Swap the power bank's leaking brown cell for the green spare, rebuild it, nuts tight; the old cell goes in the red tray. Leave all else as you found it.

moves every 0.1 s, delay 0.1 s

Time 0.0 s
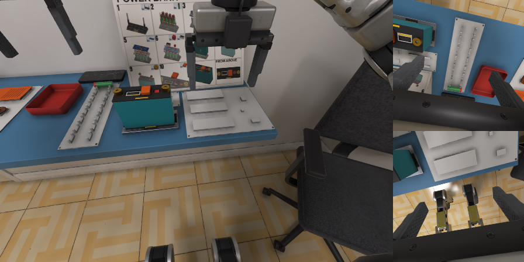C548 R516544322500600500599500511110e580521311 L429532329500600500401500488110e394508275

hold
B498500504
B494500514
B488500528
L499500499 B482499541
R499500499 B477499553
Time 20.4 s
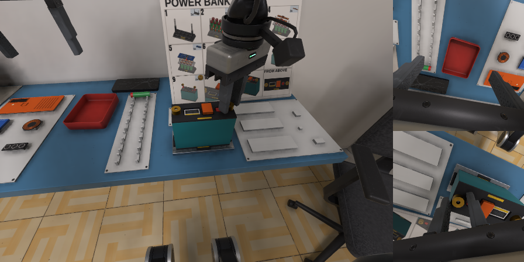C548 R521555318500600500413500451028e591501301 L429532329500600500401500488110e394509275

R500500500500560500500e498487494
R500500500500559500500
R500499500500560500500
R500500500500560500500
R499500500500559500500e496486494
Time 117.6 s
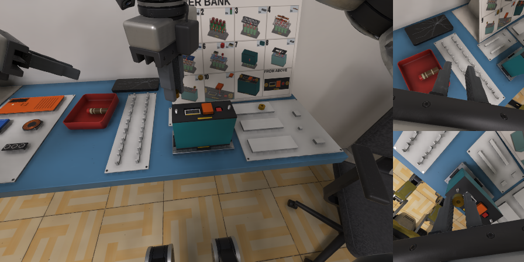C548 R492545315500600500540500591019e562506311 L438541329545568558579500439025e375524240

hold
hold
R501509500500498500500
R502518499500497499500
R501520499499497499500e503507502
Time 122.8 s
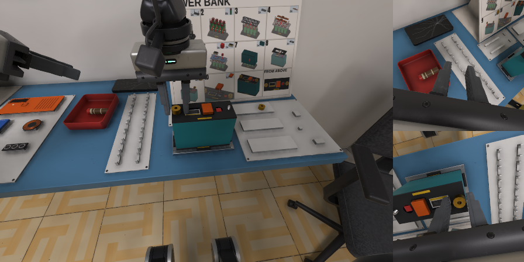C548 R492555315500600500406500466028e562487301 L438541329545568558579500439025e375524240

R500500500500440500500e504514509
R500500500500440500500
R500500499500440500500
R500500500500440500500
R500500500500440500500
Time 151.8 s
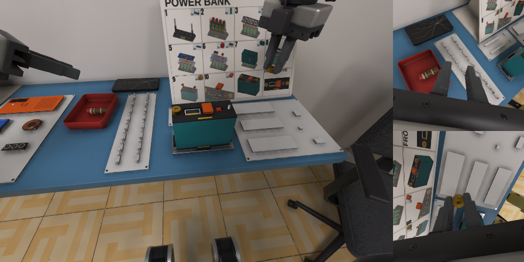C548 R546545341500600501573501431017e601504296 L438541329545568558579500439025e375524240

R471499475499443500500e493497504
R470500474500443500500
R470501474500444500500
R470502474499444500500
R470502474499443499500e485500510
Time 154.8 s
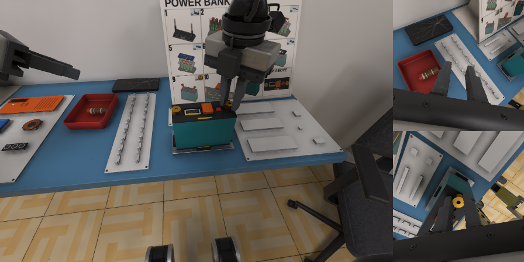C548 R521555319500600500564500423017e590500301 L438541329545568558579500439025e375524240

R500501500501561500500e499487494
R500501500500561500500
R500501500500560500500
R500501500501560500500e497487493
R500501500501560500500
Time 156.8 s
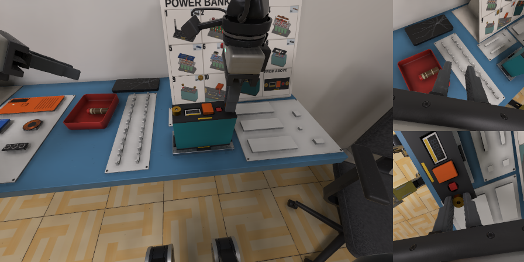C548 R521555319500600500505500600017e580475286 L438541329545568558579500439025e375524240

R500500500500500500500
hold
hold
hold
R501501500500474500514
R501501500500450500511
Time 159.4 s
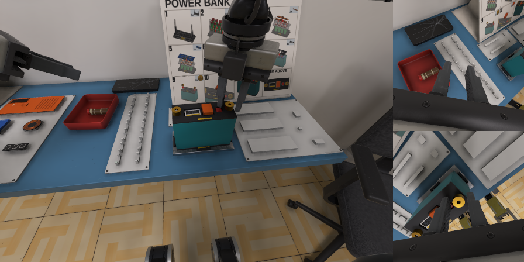C548 R521555319500600500598500483028e591506303 L438541329545568558579500439025e375524240

R500500500500440499500
R500500500499440500500
R500501500499440500500
R500500500500444500500e499505502
R499500499501464500500
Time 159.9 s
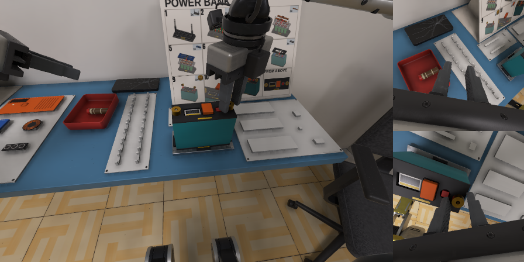C548 R521555319500600500561500579028e591510304 L438541329545568558579500439025e375524240

hold
R500500500500498500500
hold
hold
R500500500500525500487
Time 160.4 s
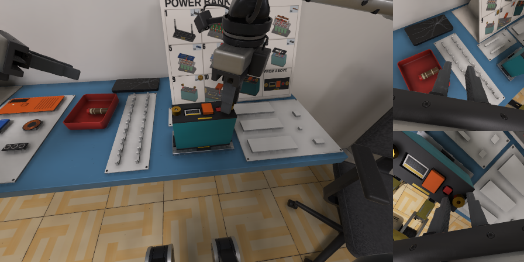C548 R521555319500600500551500586028e591510304 L438541329545568558579500439025e375524240

R500500500500550500500
R500500500500560500500
R500500500500560500500e500491497
R500500500500560500500
R500500500500560500500e500487495
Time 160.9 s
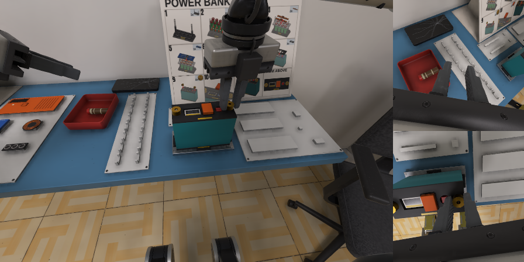C548 R521555319500600500599500513018e591507303 L438541329545568558579500439025e375524240

R500500500500560501500
R500500500500560501500
R500500500500560500500
R500500500500561500500e498488495
R500500500500561500500
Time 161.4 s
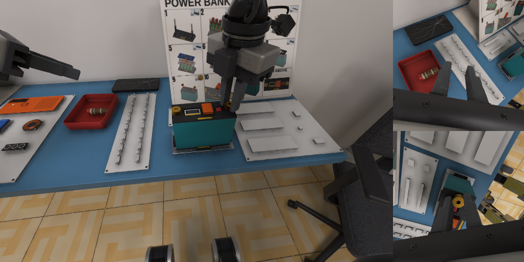C548 R521555319500600500546500411018e591501301 L438541329545568558579500439025e375524240

R500500500500560500500
R500500500500560500500e498487494
R500500500501560500500
R500500500501560500500
R500500500500560500500e497487494
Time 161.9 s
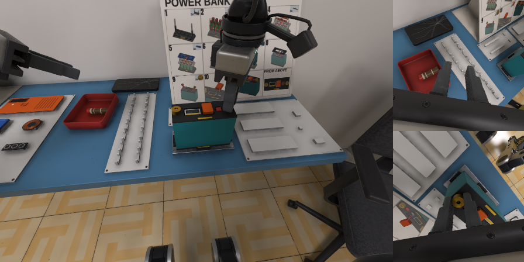C548 R521555319500600500440500420018e590494298 L438541329545568558579500439025e375524240

R500500500500560500500
R500500500500560500500
R500500500501560500500e495485492
R500500500501561500500
R500500500500561500500
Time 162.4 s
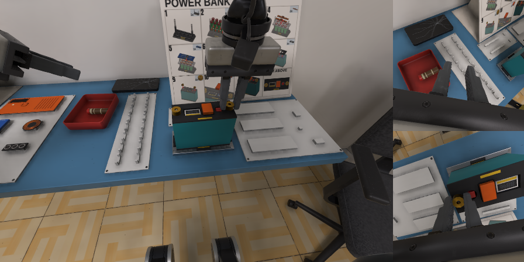C548 R521555319500600500402500518018e587487294 L438541329545568558579500439025e375524240

R500500500500560500500e492484490
R500500500500560500500
R500500500500560500500
R500500500500560500500e488482488
R500500500500556500500
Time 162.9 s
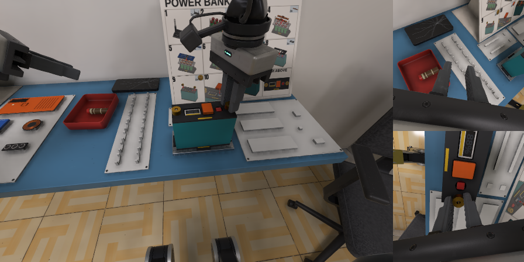C548 R521555319500600500462500593018e584480290 L438541329545568558579500439025e375524240

R500500500500535500500
R500500500500513500500
hold
hold
R500500500500475500510
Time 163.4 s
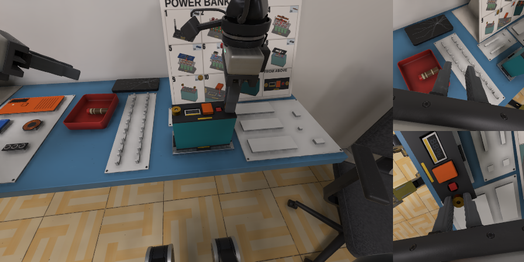C548 R521555319500600500504500600018e580476286 L438541329545568558579500439025e375524240

R500500500500450500500
R501500501500440500500
R500500500500440500500
R500500500500440500500e508514509
R500500500500440500500
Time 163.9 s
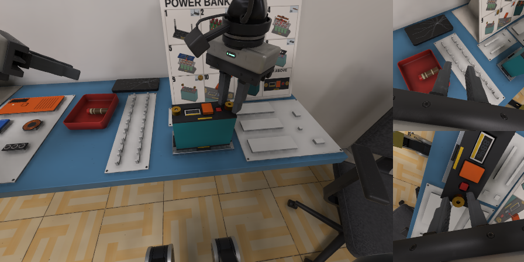C548 R521555319500600500417500556028e586484292 L438541329545568558579500439025e375524240

R500500500500440500500
R500500500500440500500
R500500500500440500500
R500500500500440500500e504512506
R500500500500440500500
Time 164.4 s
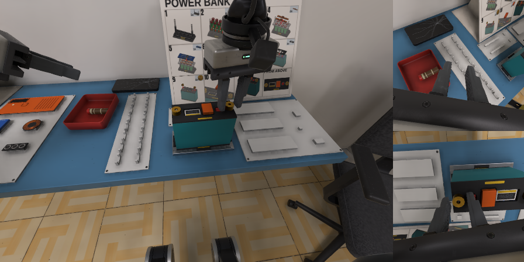C548 R521555319500600500408500460028e589491296 L438541329545568558579500439025e375524240

R500500500500440500500
R500501500500440500500e503512506
R500501500500440500500
R500500500500440500500
R500500500500440500500e501511505
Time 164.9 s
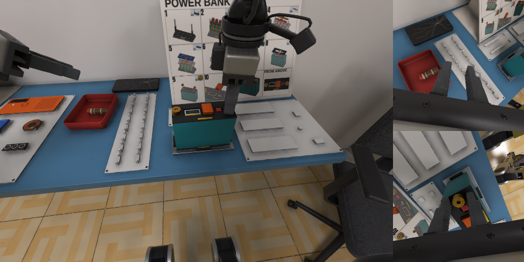C548 R521555319500600500506500400028e590499300 L438541329545568558579500439025e375524240

R500500500500440500500
R500500500500440500500
R500500500500440500500e500509504
R500500501500440500500
R500500500500440499500
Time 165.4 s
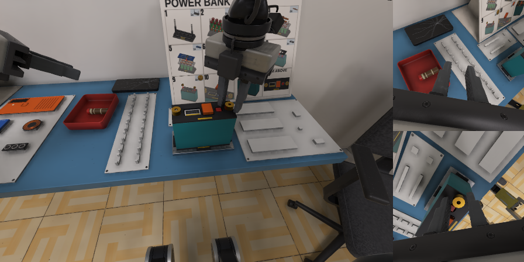C548 R521555319500600500592500461028e591505302 L438541329545568558579500439025e375524240

R500500500500440499500e499509504
R499500500500439500500
R500500500500439500500
R500500500500440500500e500509503
R500500500500444499500
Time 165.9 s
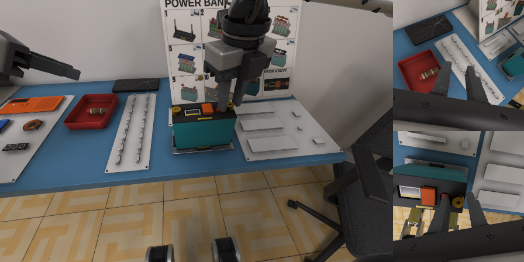C548 R521555319500600500575500566028e591510304 L438541329545568558579500439025e375524240

R500500500500465499500
R500501500500487500500
hold
hold
R500500500500525500487e499493498
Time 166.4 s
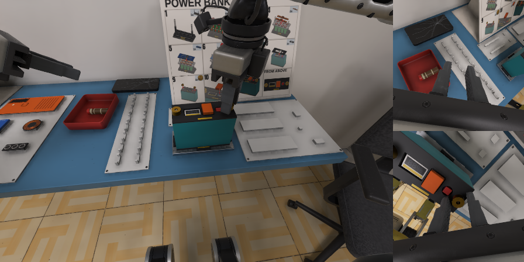C548 R521555319500600500551500586028e591512305 L438541329545568558579500439025e375524240

R500500500500549500500
R500499500500559500500
R500499500500560500500e501490496
R500499500500561500500
R500499500500561500500
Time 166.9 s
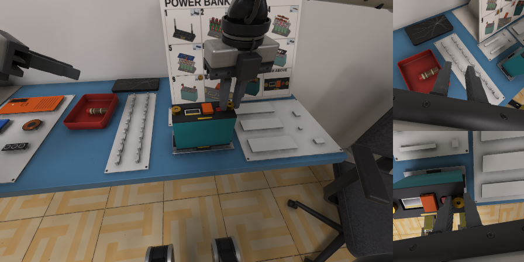C548 R521555319500600500600500502018e591506303 L438541329545568558579500439025e375524240

R500499500501560501500e500489496
R500499500501560500500
R500499500500560500500
R500499500500560501500e500488494
R499499500500560501500
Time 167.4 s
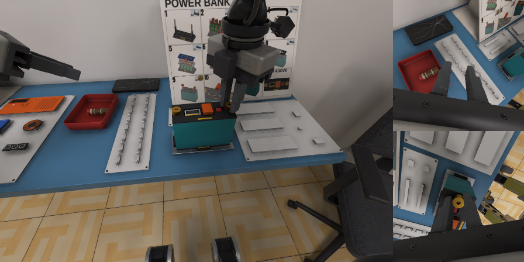C548 R521556319500600500555500417018e591503302 L438541329545568558579500439025e375524240

R499499500500561500500
R500499500500561500500e498487494
R500499500501560500500
R500499500501560500500
R500499501500560500500e497487494
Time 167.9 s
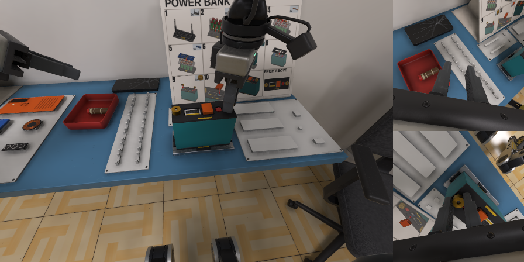C548 R521555319500600500450500414018e590496299 L438541329545568558579500439025e375524240

R500499501500560500500
R500500500501560500500
R500500500501560500500e495485492
R500500501500560500500
R500500501500561500500
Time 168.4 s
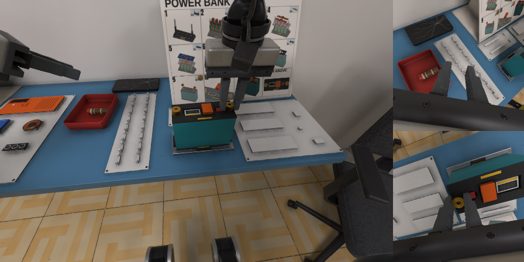C548 R521556319500600500402500518018e587488294 L438541329545568558579500439025e375524240

R500500500500561500500e493484490
R500500500501560500500
R500500500501560500500
R501500501500560500500
R501500500500556500500e488483488
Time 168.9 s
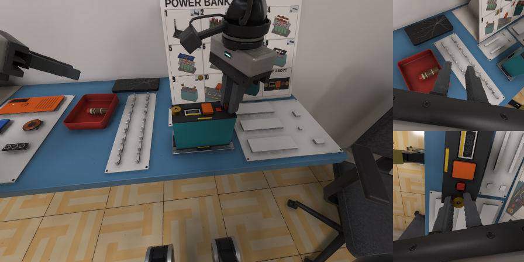C548 R521556319500600500473500596018e583479289 L438541329545568558579500439025e375524240

R501499500500536500500
hold
hold
hold
R500499500500475500510
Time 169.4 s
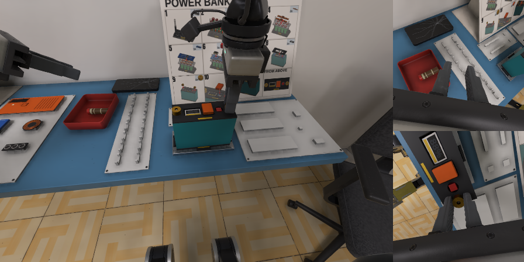C548 R521556319500600500504500600018e581476287 L438541329545568558579500439025e375524240

R500499500500450500500
R501500500500440499500
R500501500500440499500
R500500500500440500500e508515509
R500500500500440500500
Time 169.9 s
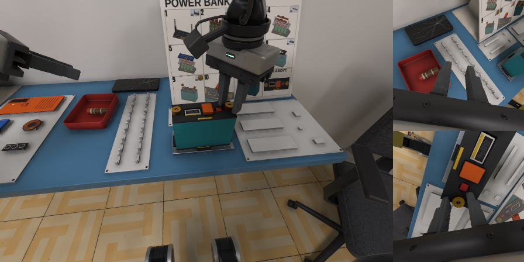C548 R521555319500600500417500556028e586485292 L438541329545568558579500439025e375524240

R500500500500440500500
R500500500500440500500
R500500500500440500500e505513507
R500501500500439500500
R500500500500439500500
